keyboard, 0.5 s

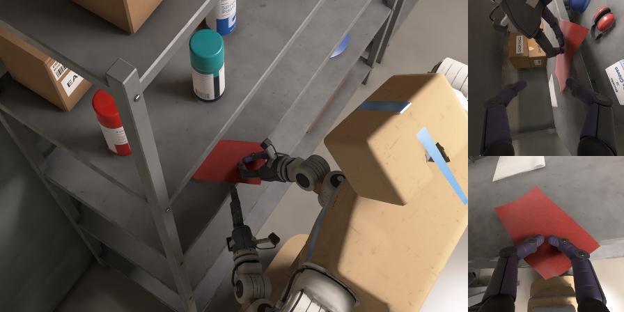R 30 1613 694, -65 65 39, 65 20 73, 5, tips 0 -11 146, 0 10 147. L 0 1555 574, -19 14 97, 2 99 -14, 65, tips 0 42 146, 0 -41 147. Camera 2578, 0 91 40, 100 0 0

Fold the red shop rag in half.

R> a69 r23 w6 q18 index 0 -3 -2
